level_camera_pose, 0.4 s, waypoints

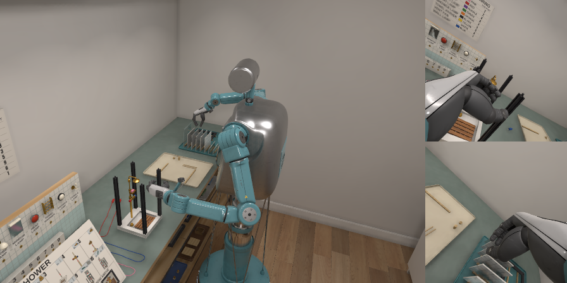R -46 880 1960, 0 100 0, -94 0 33, 14, tips 15 33 124, 21 62 125, 4 61 125. L -199 845 1196, -4 26 97, 100 0 4, 31, tips 15 -23 125, 21 -70 125, 4 -70 125. Base. Camera 1125, 3 46 89, 100 -6 0
R489720740500600500406500533014t500500500i500500500m500500500 L450711549496526597600500504031t500500500i500500500m500500500 B500500500

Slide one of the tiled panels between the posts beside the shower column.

L450711549496526596600500504031i500499500 B502493500
